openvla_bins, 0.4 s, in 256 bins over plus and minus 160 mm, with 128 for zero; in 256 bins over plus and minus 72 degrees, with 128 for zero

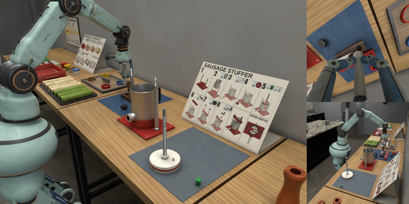R -169 -154 1435, 3 92 40, 37 -38 85, 13, tips 0 -12 145, 13 8 146, -14 8 146. Base. Camera 566, -3 -92 -40

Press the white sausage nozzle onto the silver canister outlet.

100 121 89 137 135 135 39 128 128 128 128 128 128 128 128 128 128 128 128
